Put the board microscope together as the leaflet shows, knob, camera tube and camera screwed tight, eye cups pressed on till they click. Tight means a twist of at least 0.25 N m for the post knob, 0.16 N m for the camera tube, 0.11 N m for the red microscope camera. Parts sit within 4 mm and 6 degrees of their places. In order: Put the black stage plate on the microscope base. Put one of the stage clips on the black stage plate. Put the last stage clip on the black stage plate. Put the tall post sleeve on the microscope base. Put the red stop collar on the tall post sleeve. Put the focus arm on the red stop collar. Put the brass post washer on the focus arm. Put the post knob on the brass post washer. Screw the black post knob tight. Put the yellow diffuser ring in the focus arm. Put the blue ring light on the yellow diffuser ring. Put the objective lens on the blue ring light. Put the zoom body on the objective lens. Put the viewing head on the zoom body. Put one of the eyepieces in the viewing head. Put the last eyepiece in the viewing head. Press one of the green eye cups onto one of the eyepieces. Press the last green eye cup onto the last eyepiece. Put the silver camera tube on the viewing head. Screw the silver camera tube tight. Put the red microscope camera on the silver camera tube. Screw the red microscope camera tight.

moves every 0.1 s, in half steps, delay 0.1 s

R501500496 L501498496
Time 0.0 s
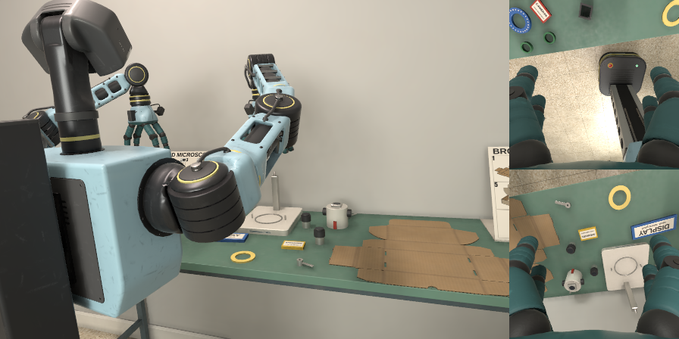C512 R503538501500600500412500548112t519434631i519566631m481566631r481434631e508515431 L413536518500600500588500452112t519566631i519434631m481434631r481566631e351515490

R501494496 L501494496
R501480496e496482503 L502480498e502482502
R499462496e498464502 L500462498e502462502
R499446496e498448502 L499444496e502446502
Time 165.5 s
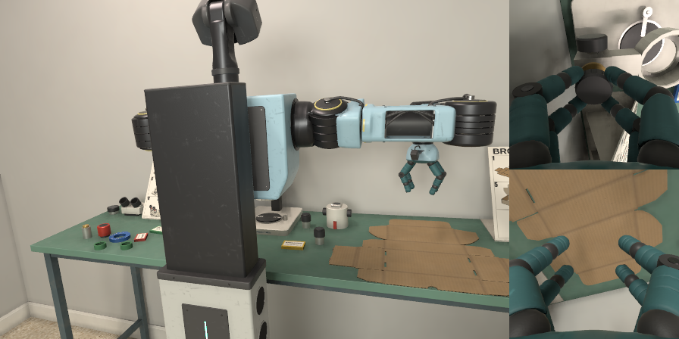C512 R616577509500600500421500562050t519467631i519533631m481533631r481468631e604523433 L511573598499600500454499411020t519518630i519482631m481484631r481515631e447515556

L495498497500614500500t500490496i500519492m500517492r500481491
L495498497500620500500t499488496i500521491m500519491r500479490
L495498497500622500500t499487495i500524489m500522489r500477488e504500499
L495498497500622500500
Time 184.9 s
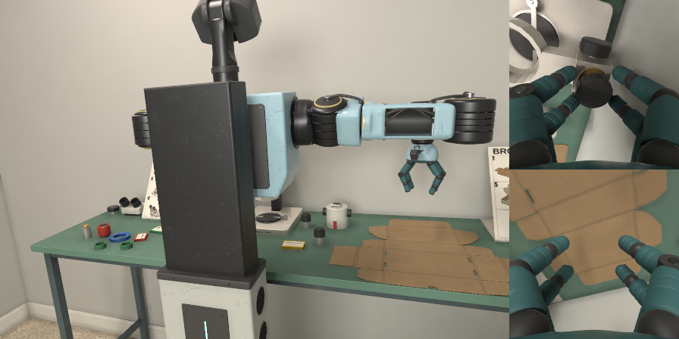C512 R616577509500600500421500562050t519467631i519533631m481533631r481468631e604521433 L510574598504599512502488599036t519526631i519475631m481474631r481526631e439519558

L497500499495370485500i500500501m500502500r500498500e503502501
L497500499495370485500r500498501
L497498499495370485500
L497498497494368483500e503504501
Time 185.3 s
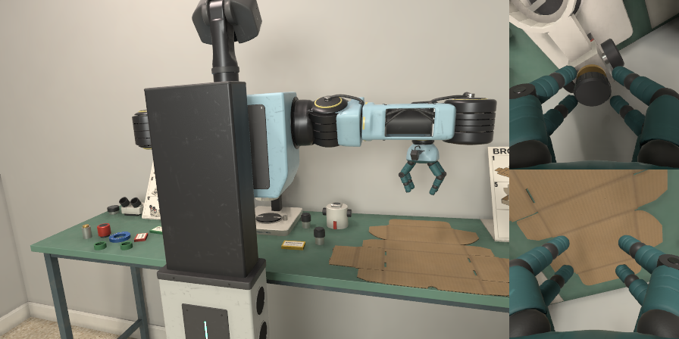C512 R617577509500600500421500562050t519467631i519533631m481533631r481468631e604522433 L511574598503599512430494571035t519526631i519474631m481473631r481526631e439519558

L497498497494368483500
L497500499495368485500
L497498499495370485500e502500499
L497500499495370485500
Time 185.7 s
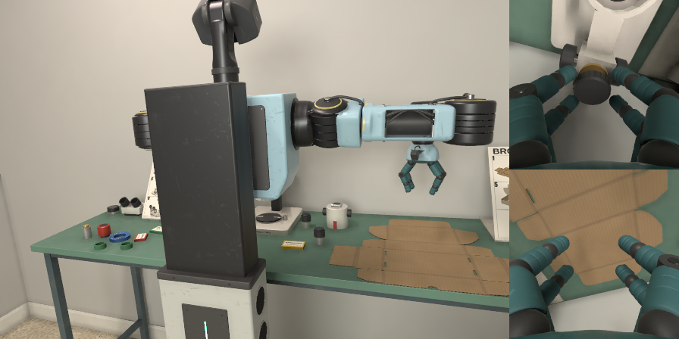C512 R616577509500600500421500562050t519467631i519533631m481533631r481468631e604522433 L511573598504599511400504498035t519526631i519474631m481474631r481526631e439520558

L497498499493372485500
L498498501485382494500
L499498503477400501500t500496501i500506500m500504501r500494500
L498500501480434503500
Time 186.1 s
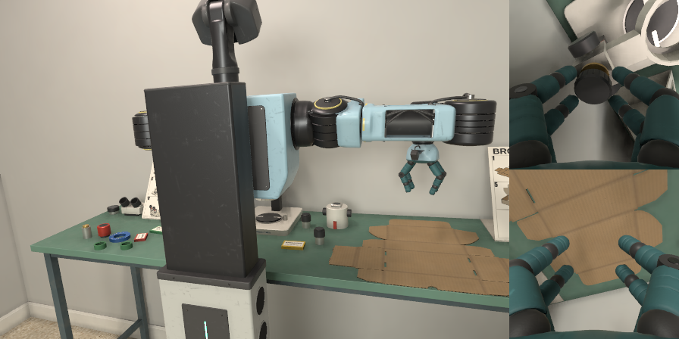C512 R616577509500600500421500562050t519467631i519533631m481533631r481468631e604522433 L511573598503600509431508428035t519526631i519474631m481474631r481526631e441521558

L497500499488468502500t500496500m500504500
L497500499t500494500i500506500m500505500r500494500
Lt500494500i500506500m500506500r500494500
Lt500499500i500501500r500494500
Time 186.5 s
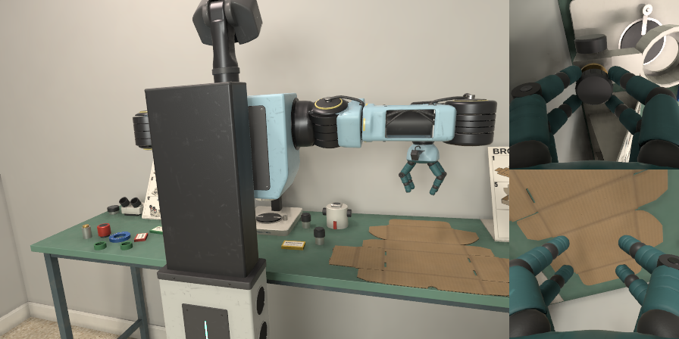C512 R617577509500600500421500562050t519467631i519533631m481533631r481468631e604522433 L511573598500600500455500411025t519521631i519480632m481478631r481520631e446521557

Lm500505500r500499500
Lt500495498i500507497m500504498r500495498
Lt500489496i500517494m500512495r500487495
Lt500485495i500521492m500517493r500481492
L497498499500506500500
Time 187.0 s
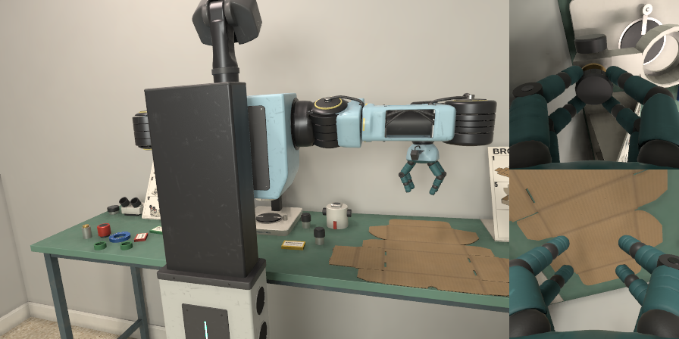C512 R616577509500600500421500562050t519467631i519533631m481533631r481468631e604522433 L511574598500600500455500411022t519519631i519481631m481484630r481516631e446521557

L497498499500532500500m500514494
L497498499500564500500e504492499
L497498499500596500500
L497498499500618500500i500522491m500515494
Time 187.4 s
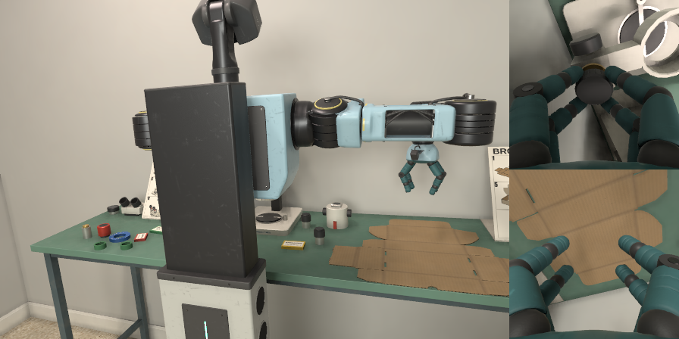C512 R616577509500600500421500562050t519467631i519533631m481533631r481468631e604522433 L511574598500600500435500424021t519518631i519481631m481485630r481515631e446521556

L497498497500628500500t499485495i500524490m500517493r500481492
L495498497500632500500t499484494i500526488m500519491r500479490
L495498497500632500500t499483493i500527487m500520490r500478489
L495498497500632500500i500527488e502492499
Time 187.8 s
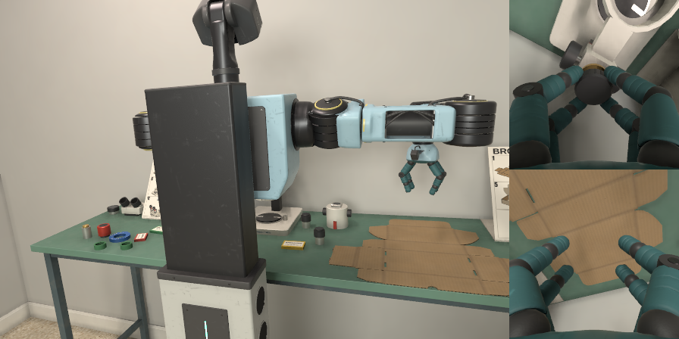C512 R617577509500600500421500562050t519467631i519533631m481533631r481468631e604523433 L511574598500600500400500492020t519518631i519481631m481485630r481514630e446521557

L495498497500632500500r500479490
L495498497500632500500
L494498496500632500500
L492498496500632500500
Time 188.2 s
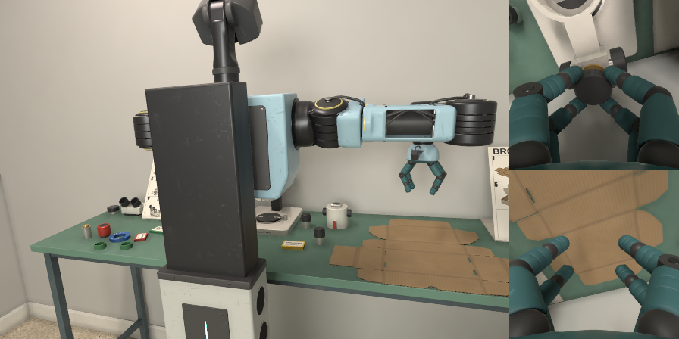C512 R617577509500600500421500562050t519467631i519533631m481533631r481468631e604522432 L511574598500600500426500567020t519517630i519481631m481485630r481514630e446520557

L492498496500632500500
L493498498500630500500e506496498
L491498499502618499500
L491498499502600499500
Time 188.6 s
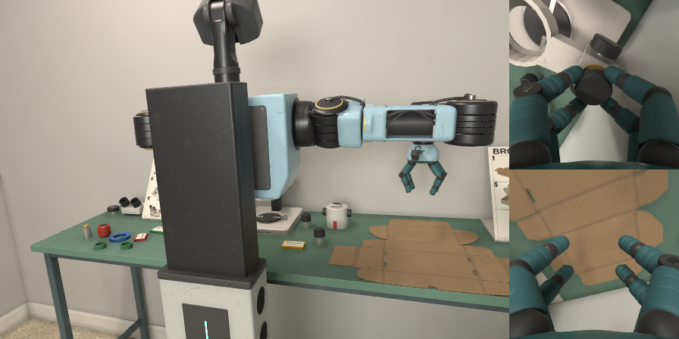C512 R617577509500600500421500562050t519467631i519533631m481533631r481468631e604522432 L512574598500600499498501600020t519517630i519481631m481485630r481514630e446520557

L491498499502566499500
hold
hold
hold
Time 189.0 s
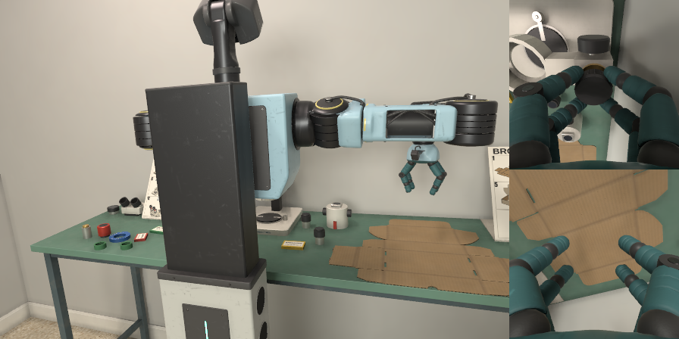C512 R617577509500600500421500562050t519467631i519533631m481533631r481468631e604522432 L512574598500600500535500594020t519517630i519481631m481485630r481514630e446520557

hold
L489498499506498498500t500492497i500514495m500511496r500489495
L489498497511498496500t500499500i500499500m500499500r500499500
L489498497515498495500t500502500i500498500m500498500r500502500
L489498497515494495500t500504500i500496500m500496500r500503500
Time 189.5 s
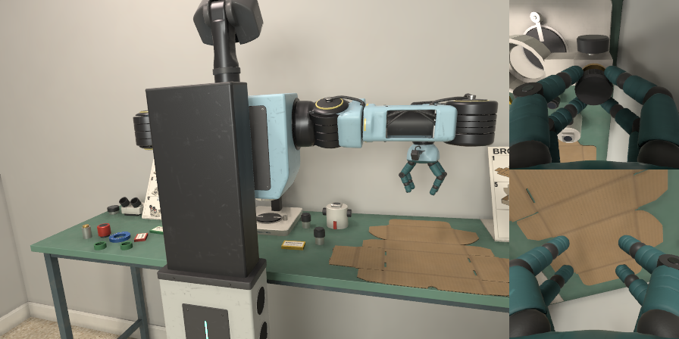C512 R617578509500600500421500562050t519467631i519533631m481533631r481468631e604522433 L512574598501600503535497594021t519519631i519481631m481485630r481515631e444520557

L491498499511468494500t500507500i500493500m500491501r500509500
L491498499506436492500t499507500m500489501r500510500
L493498498502402487500t499504500i500497500m500489501r500510499e497500503
L496500499497382486500t500501500m500494500r500505499
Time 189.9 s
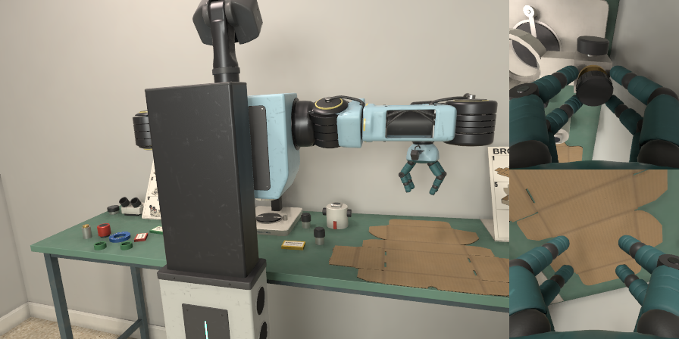C512 R616577509500600500421500562050t519467631i519533631m481533631r481468631e604522433 L511574598503599511519489598034t519525631i519475632m481478631r481523631e440520558

L499500498495374485500t500499500m500499500r500501500
L499498498495372485500e504504499
L497498497495370485500m500502500r500498500
L495498497495370485500r500499500
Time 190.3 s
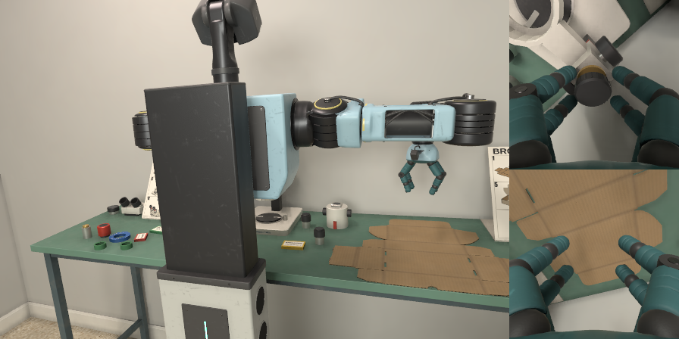C512 R617577509500600500421500562050t519467631i519533631m481533631r481468631e604522433 L511574598504599511447492584035t519526631i519474632m481473631r481527631e439521558

L496500499495370485500r500499500e504504499
L497500499495370485500
L499498498495370485500
L499498498495370485500e501500497
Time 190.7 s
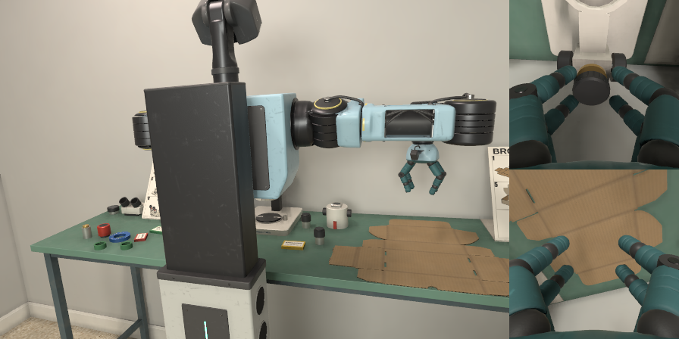C512 R616577509500600500421500562050t519467631i519533631m481533631r481468631e604522433 L511574598503599512402501520035t519526631i519474632m481474631r481526631e439522558

L497498499497370484500
L496500499495372485500
L496498501485382494500
L499500503475400502500t500495500i500506499m500505500r500495500
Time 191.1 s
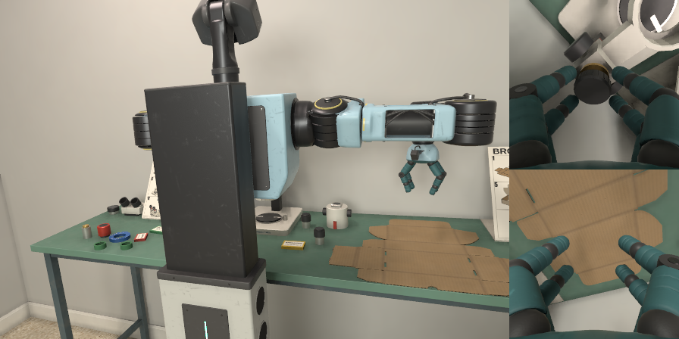C512 R616577509500600500421500562050t519467631i519533631m481533631r481468631e604522433 L511574598503599511418509443035t519526631i519474632m481474631r481526631e440522558

L501500502478436503500
L499500498t500495500i500506500m500505500
Lt500495500i500505500m500505500r500496500
Lt500495500i500504500m500505500r500496500
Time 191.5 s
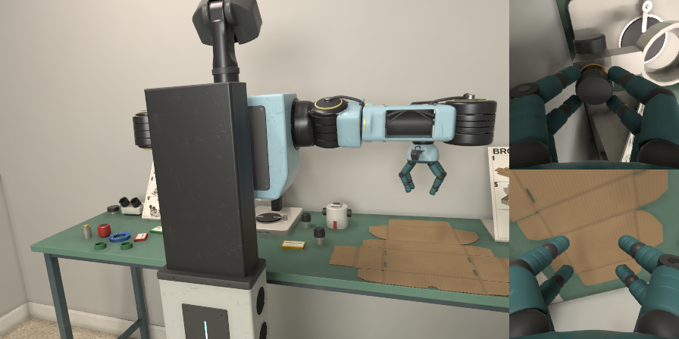C512 R617578509500600500421500562050t519467631i519533631m481533631r481468631e604522433 L511574598500600500452500412026t519521631i519479631m481479631r481521631e446523556

Lt500501500i500500499m500505500r500496500
L497498499500500500500t500501500m500505500r500496500
Lm500499500r500496500
Lt500499500m500501500r500500501
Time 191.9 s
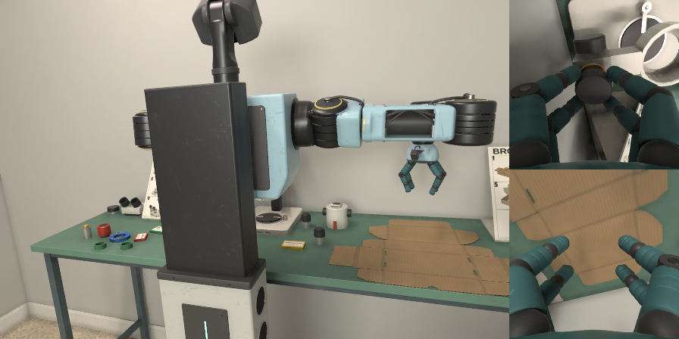C512 R616577509500600500421500562050t519467631i519533631m481533631r481468631e604522433 L511574598500600500453500412026t519521631i519479631m481482631r481518631e446523556

Lt500492498i500509498m500510497r500491497
L497500499500506500500t500487495i500518494m500520492r500482492
L497500499500532500500t500485494i500521492m500522490r500479490
L497498499500564500500t500489496i500516494m500517493r500485493
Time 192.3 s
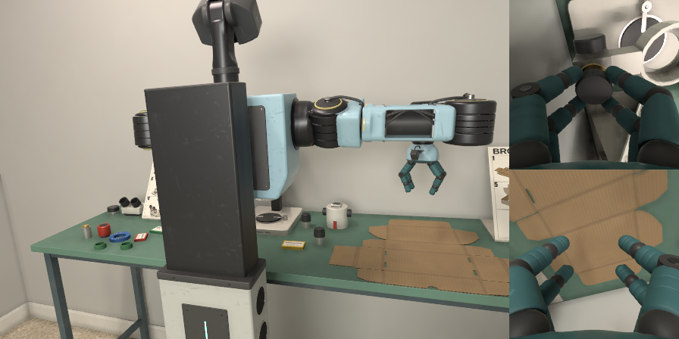C512 R616577509500600500421500562050t519467631i519533631m481533631r481468631e604522433 L511574598500600500451500413021t519518631i519481630m481485631r481515631e447523556

L497498499500596500500e501494497
L497498497500616500500i500517494m500517493r500484493
L495498497500626500500t499488496i500519493m500519492r500482492
L495498497500630500500t499486495i500521492m500521490r500480491
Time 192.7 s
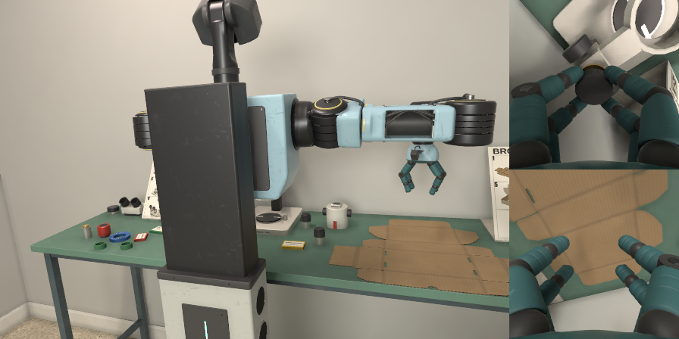C512 R617577509500600500421500562050t519467631i519533631m481533631r481468631e604522433 L511574598500600500411500455020t519518630i519481630m481485631r481515630e447522556

L495498497500630500500t499486494i500523490m500522489r500479490e502494499
L495498497500632500500
L495498497500632500500
L494498496500632500500
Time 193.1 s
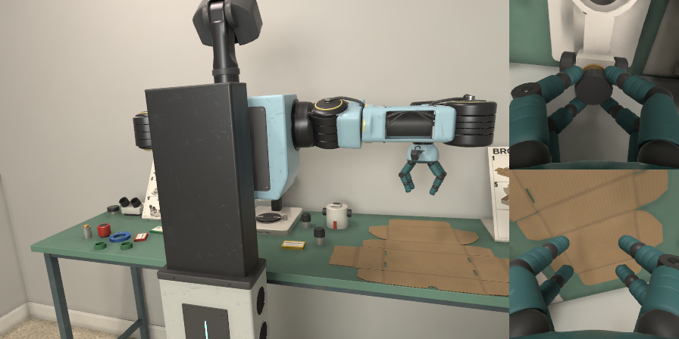C512 R617577509500600500421500562050t519467631i519533631m481533631r481468631e604523432 L511574598500600500406500534020t519517630i519481630m481485631r481514630e446522557

L492498496501630502500
L492498496501630502500e504492499
L492498496501630502500
L491498499500630500500
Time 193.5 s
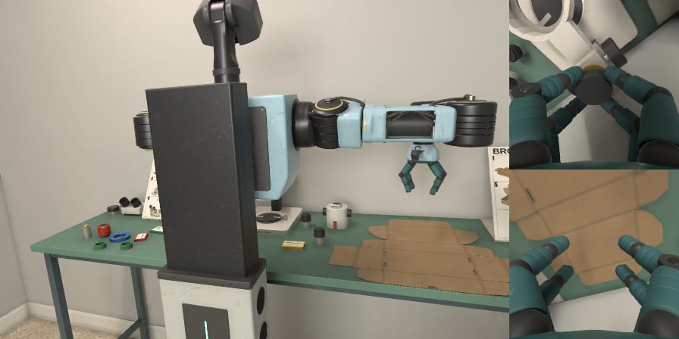C512 R617577509500600500421500562050t519467631i519533631m481533631r481468631e604523432 L512574598500600500459500591019t519517630i519481630m481485631r481514630e446522557

L491498499500618500500
L491498499500600500500
L491498499501564502500
hold
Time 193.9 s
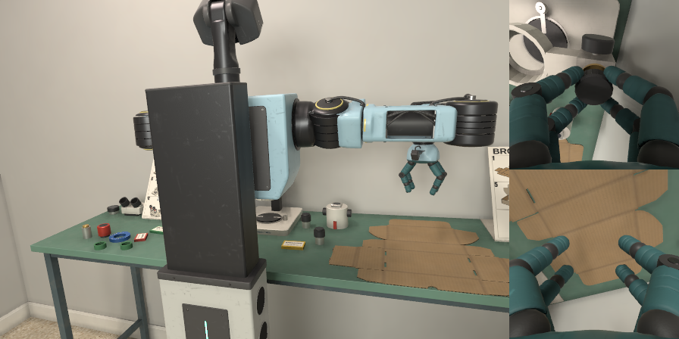C512 R617577508500600500421500562050t519467631i519533631m481533631r481468631e604522432 L512574598500600500527500596019t519517630i519482630m481485631r481514630e446521557

hold
hold
hold
L489498499506500498500t500493498i500512496m500512495r500489496
L489498497511500496500t500499500i500499500m500499500r500499500
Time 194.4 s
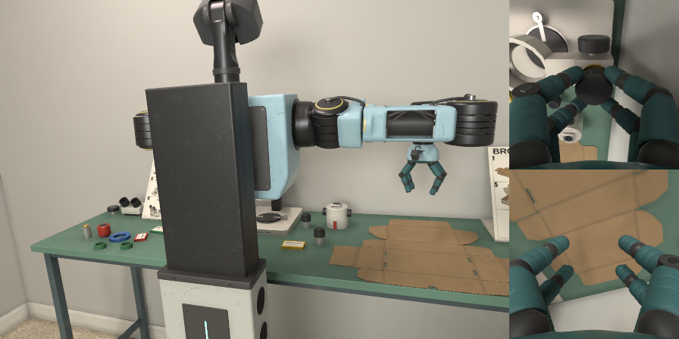C512 R617577509500600500421500562050t519467631i519533631m481533631r481468631e604522433 L512574598500600500535500594019t519517630i519482630m481485631r481514630e447521556

L489498497515498495500t500502500i500498500m500498500r500502500
L489498497515492495500t500504500i500496500m500496500r500503500
L491498499513468494500t500506499i500494500m500491500r500508499
L491498499508436491500t499507500i500494500m500490500r500509499e489498504
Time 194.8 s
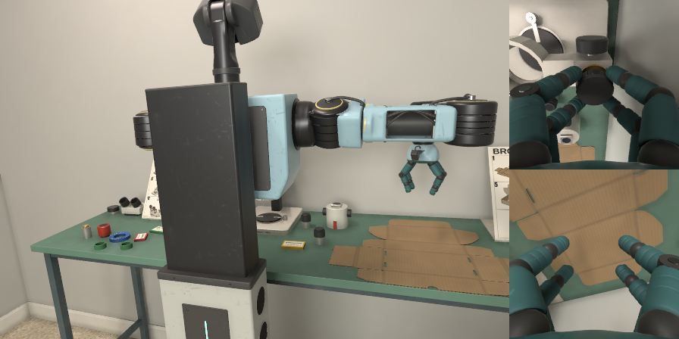C512 R617577509500600500421500562050t519467631i519533631m481533631r481468631e604522433 L511574598502600507534492594024t519520631i519480630m481483631r481518631e441522558

L494500500503404489500t499504501i500497501m500490500r500508500e494500500
L497500499497384486500m500496500
L499500498495376485500r500501500
L499498498495374485500m500502500r500499500
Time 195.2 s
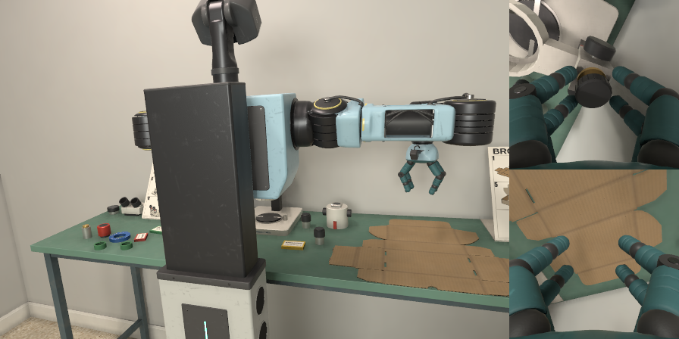C512 R616577509500600500421500562050t519467631i519533631m481533631r481468631e604522433 L510574598504599512484489598035t519526631i519475631m481473631r481527631e439522558

L497498499495372485500e504504499
L495500497495372485500
L495498497495372485500i500499500
L497498499495372485500e504502499
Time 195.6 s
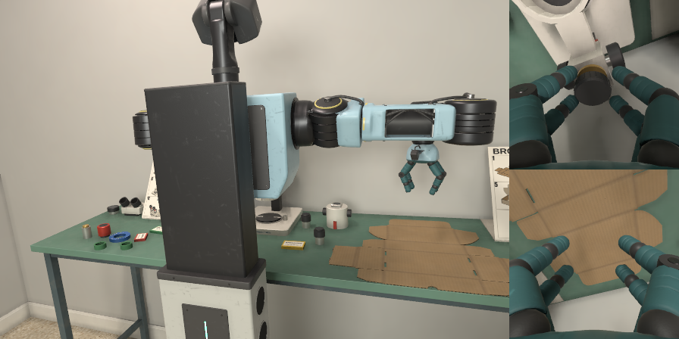C512 R616577509500600500421500562050t519467631i519533631m481533631r481468631e604522433 L511574598504599511419496558035t518526631i519475631m481474631r481526631e439523558

L497498499495372485500
L497498499497372484500
L497500499497372484500
L497500499493374485500
